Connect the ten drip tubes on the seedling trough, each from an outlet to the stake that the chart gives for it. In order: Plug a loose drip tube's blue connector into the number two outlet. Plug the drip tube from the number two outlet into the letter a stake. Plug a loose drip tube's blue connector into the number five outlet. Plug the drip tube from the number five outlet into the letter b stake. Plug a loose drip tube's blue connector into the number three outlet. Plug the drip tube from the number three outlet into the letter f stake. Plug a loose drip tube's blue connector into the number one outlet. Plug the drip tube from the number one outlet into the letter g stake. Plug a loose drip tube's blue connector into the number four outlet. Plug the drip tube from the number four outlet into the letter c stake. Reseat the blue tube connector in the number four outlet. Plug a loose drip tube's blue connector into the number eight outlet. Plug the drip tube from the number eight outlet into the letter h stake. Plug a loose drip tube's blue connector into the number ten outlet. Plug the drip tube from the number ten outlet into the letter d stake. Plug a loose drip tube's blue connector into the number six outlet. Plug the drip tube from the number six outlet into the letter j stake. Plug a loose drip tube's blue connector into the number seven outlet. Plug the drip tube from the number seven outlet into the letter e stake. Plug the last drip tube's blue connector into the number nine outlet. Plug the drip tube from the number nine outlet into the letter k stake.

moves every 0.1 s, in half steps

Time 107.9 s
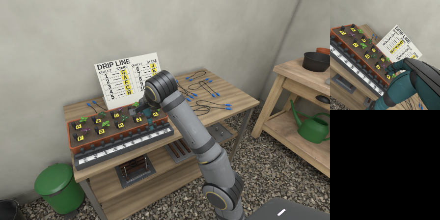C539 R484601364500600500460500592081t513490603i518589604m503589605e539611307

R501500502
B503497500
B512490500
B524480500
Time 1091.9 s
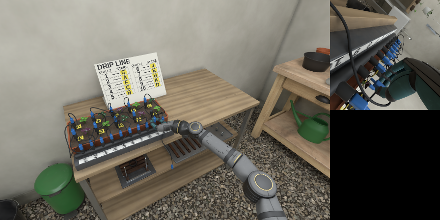C539 R488647413449511585414501449008t514529604i518549605m504550605e581644324

hold
hold
hold
hold
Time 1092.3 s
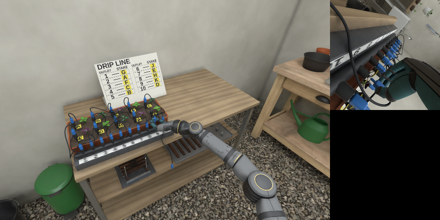C539 R488647413449511585414501449008t514529604i518549605m504550605e581644324

hold
hold
hold
hold
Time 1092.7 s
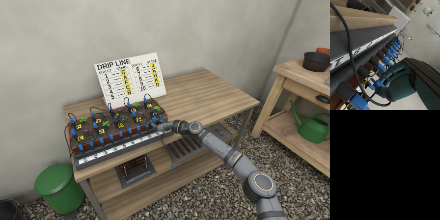C539 R488647413449511585414501449008t514529604i518549605m504550605e581644324

hold
hold
hold
hold
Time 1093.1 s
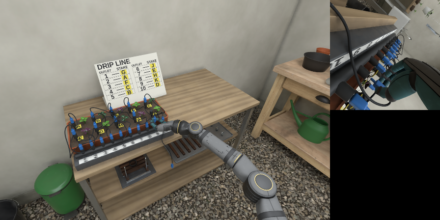C539 R488647413449511585414501449008t514529604i518549605m504550605e581644324

hold
R502502499
R502506499
R504508499
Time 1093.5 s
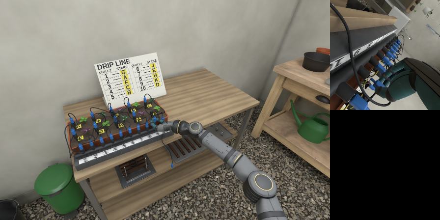C539 R488647413449511585414501449008t514529604i518549605m504550605e581644324

R504508499
R504506499
hold
hold
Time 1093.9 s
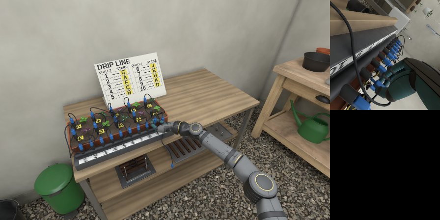C539 R488648413449511585414501449008t514529604i518549605m504550605e582645324

hold
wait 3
R500500500
hold
R499502502
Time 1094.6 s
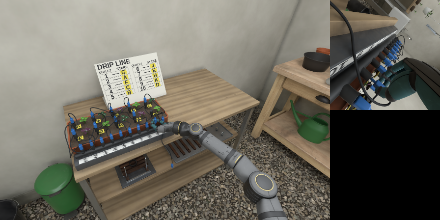C539 R488649413449511585414501449008t514529604i518549605m504550605e582645324

hold
R500502500
R502504499
R502504499
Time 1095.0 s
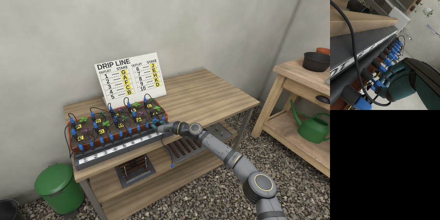C539 R488649413449511585414501449008t514529604i518549605m504550605e581645324

R502506501
hold
R500506500
R500506500
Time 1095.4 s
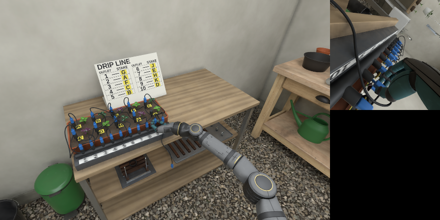C539 R488650413449510585414501449008t514529604i518549605m504549605e581645324

hold
hold
hold
Rt502520492i499487495m500493496
Rt504529486i498480491m500489495
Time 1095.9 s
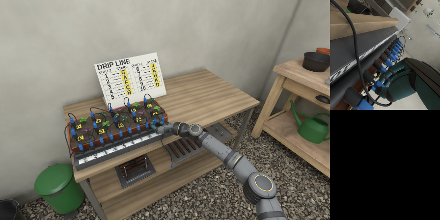C539 R488650413449510585414501449007t513529604i518549605m504549605e581646324

R501504502t504530485m500489494
hold
R502506501
R502506501
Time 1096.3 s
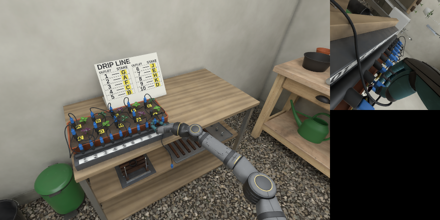C539 R488651413449510585414501449006t513530604i519549605m504549604e581646324

R503508503
R503508503
R502508501
R501510502
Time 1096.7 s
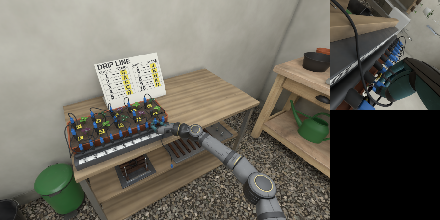C539 R488651413449510585414501448006t512530604i518549605m503549604e581646324

R501510502
R501512502
hold
R503514503t507530485i498480490
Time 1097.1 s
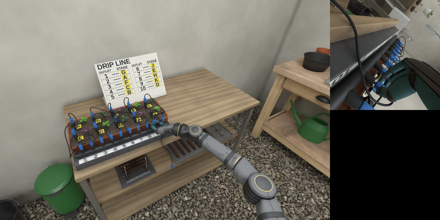C539 R488651413449510585414500448006t511530604i518549605m503549604e581647324

R501514504
R501516504
R501518504
R501520502
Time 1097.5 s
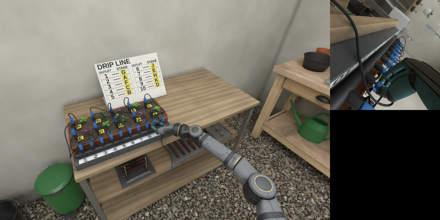C539 R488652413449510585414500448006t511530604i517549605m503549604e581647324

R501520502
R501522502
Rt507530484m501490496
hold
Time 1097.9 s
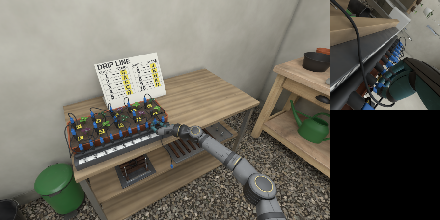C539 R488652413449509585414500449006t508530604i517549605m503550604e582648324

R499518504
hold
hold
hold
hold
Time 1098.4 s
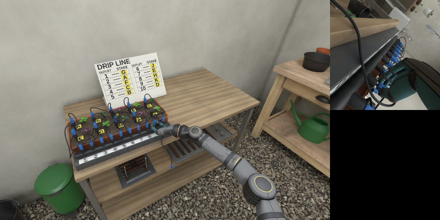C539 R488653413449510585414500448006t506531603i517549605m504550605e582648324

Rt511531483i499478489m500488494
R501516504t511533482i499477488
Rt511533481
R501518504
R501520504
R501522504
hold
R501522504
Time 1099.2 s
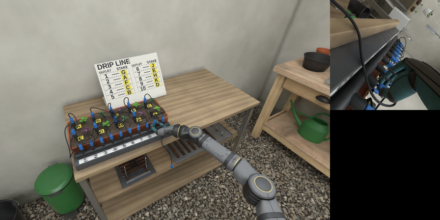C539 R488653413449509585414500448006t505531603i517549605m504550605e582648324

R501522504
hold
hold
R501520504499500496500
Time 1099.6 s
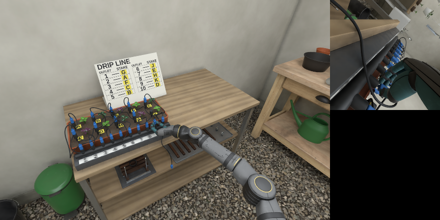C539 R488654413449510585414500449005t504531603i517548605m504551605e582649324

hold
hold
R499510502
R499506502t512527487i499482491m500489495
R499502502t511523490i499485493m500491496
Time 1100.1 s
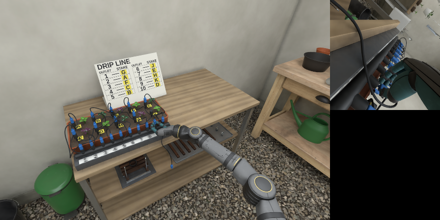C539 R488654413449510585414500448005t504531603i518548605m504551605e582648324

R499498504t508516495i499489496m500494498
R499496504t502506499i500496499m500498499
R499492504t500500499i501501500m500501500
Rt500500499i501502500m500501500
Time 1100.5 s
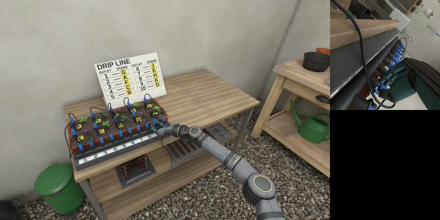C539 R488654413449511585414501448008t504529603i517548605m504551605e581648324

R501494504t500499499i500502500m500502500
Rt500499500i500503500m500502500
Rt500497500i500505500m500504499
Rm500502500
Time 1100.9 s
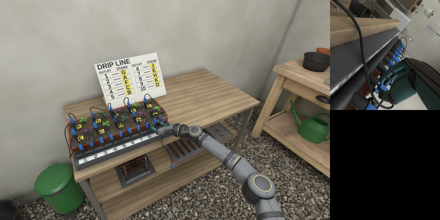C539 R488653413449511585414501449013t504527603i517552605m504554605e581647324

Rm501500500
Rt502498500m500499500
Rt505499501
Rt506499502
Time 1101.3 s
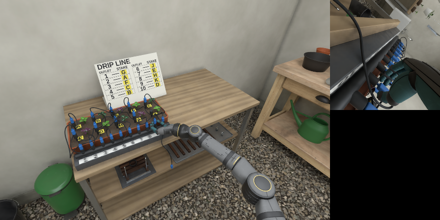C539 R488653413449511585414501449017t506525603i517554605m504554605e581647324

R500494500495500506500t506499501
R501488502493500512500t504500501i500500501
R501482502490500517500
R501480502490500517500
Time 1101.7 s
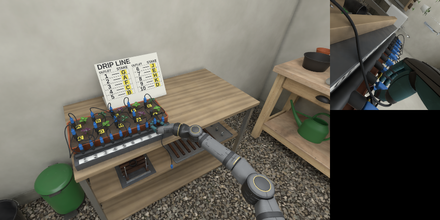C539 R488651414448511585414495449017t512524605i517554606m504554605e581648324

R499478502489500518500
R498478501489500520500
R500480500489500520500
R500480500489500520500
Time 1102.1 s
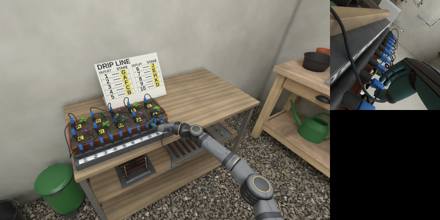C539 R488648414447510584415483449017t512524605i517554606m504554605e580649324

R501480502489500520500
R501482502489500518500
R499488502491500513500
hold
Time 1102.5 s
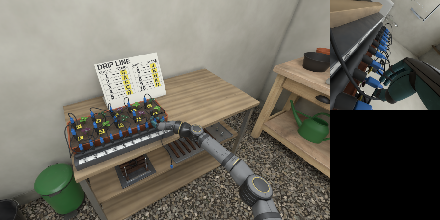C539 R488646414446510584417473450017t512524605i517554606m504554605e580651324

R500496500
R502498499501500502500
hold
hold
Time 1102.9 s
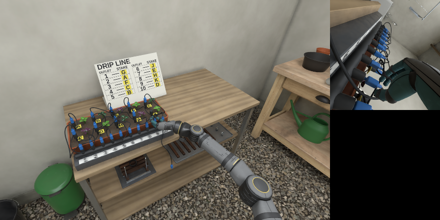C539 R488646414446510584418472450017t512524605i517554606m504554605e580651324

hold
R501496502t501502500i500498500m500498500
R501492504t501505499i500496499m500499500
Rt500503500m500498500
Rt500505500i500494500m500495500
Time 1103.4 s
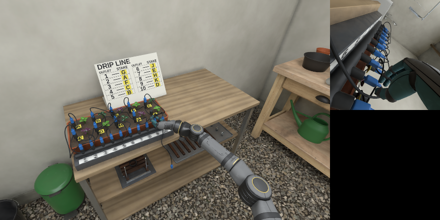C539 R488645414446510584418472450011t513528604i517551605m504553605e579651324

Ri500496500
Rt500504500i500496500m500495500
Rt500505500i500494500m500495500
Rm500495500
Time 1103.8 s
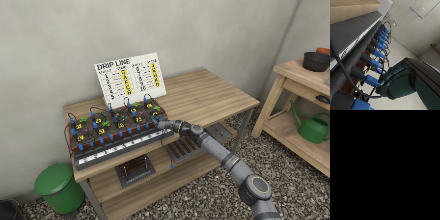C539 R488645414446510584418472450003t513531605i518547606m504547606e579651324

Rt500499500i500500499m500495500
Ri500501499m500494500
Rt500500499m500494499
Rt500504499i500499500
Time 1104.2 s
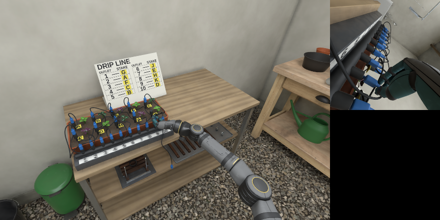C539 R488645414446510584418472450003t512529605i518547605m504542606e579651324

Rt501512496i500493497m500497497
Rt502516495i499491497m500496497
Ri499492497
hold
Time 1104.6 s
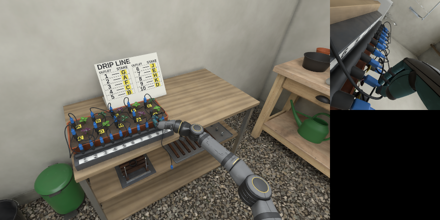C539 R488645414446510584418472450000t512531605i517544605m503543606e579651324

Rt502515495
Rt502517494i500491496m501494497
R502500499t502519493i500490496
R502504499t503520492i499489495
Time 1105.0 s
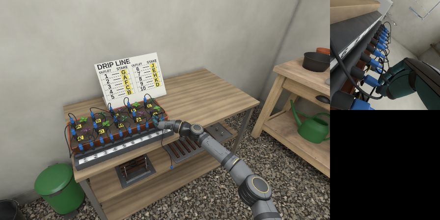C539 R488645414446510584418472450000t512532605i518545605m504543606e579651324

R502506499i499488495m500493496
R502510499t503521491
R500510500t503524489i499486493m500492495
R500514500t504527487i497484492m500490495
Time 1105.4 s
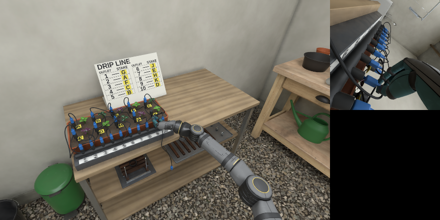C539 R488645414446509584418472450000t512532604i520545605m504543605e579651324

R501514502t505529485i497482491m500489494
R501514502t506531483i499479489
R501514502t506532482m501488493
R499518502
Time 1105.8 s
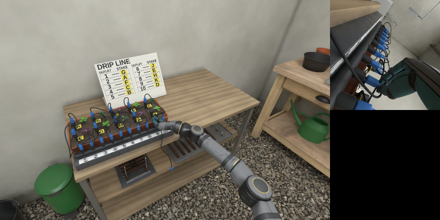C539 R488646414446509584418472450000t512533604i517545605m506543605e579652324

R498520501
R501520502i499478488
R501518502
R501518502
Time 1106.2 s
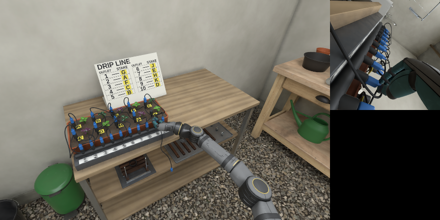C539 R488647414446509584418472450000t511534604i517545605m505543605e580653324

hold
hold
hold
hold
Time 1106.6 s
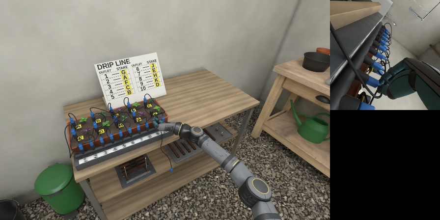C539 R488647414446509584418472450000t511534604i517546605m505543605e580653324

hold
hold
hold
hold
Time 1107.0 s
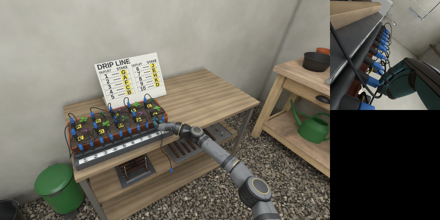C539 R488647414446509584418472450000t511534604i517546605m505543605e580653324

hold
hold
hold
hold
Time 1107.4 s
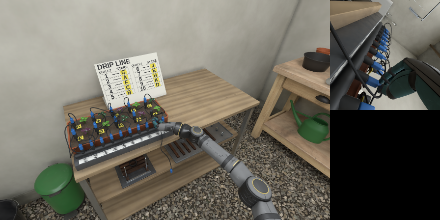C539 R488647414446509584418472450000t511534604i517546605m505543605e580653324

hold
hold
hold
hold
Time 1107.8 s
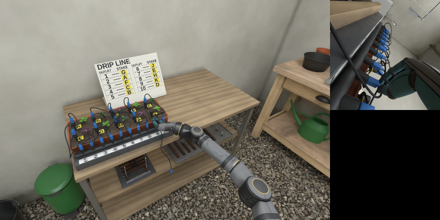C539 R488647414446509584418472450000t511534604i517546605m505543605e580653324

hold
R501512502
R499508502
R499502502
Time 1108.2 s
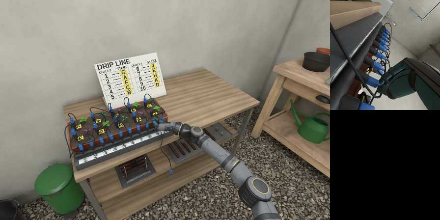C539 R488647414446509584418472450000t511534604i517545605m505543605e580653324

R501498502
R501496502
R501494504
R501492502
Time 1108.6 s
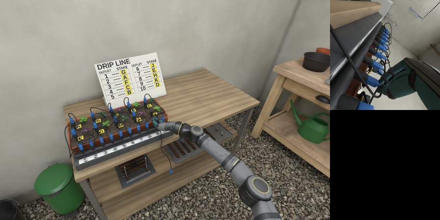C539 R488647414446510584418472450000t511534604i518545605m505543605e580652324

R501492502
R502492501
hold
hold
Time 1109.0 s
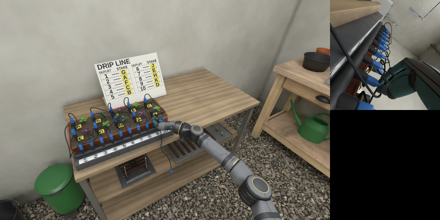C539 R488646414446510584418472450000t512534604i518545605m505542605e580651324

hold
R502494499
hold
hold
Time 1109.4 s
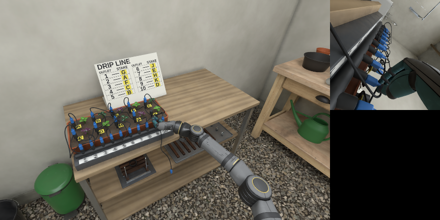C539 R488646414446510584418472450000t512534604i518545605m505542605e580651324

Rt505531483
R501496498t505528485i498481490m499491494
Rt503516493i499490495m499497497
R501498498t501497499i500504499m500509500
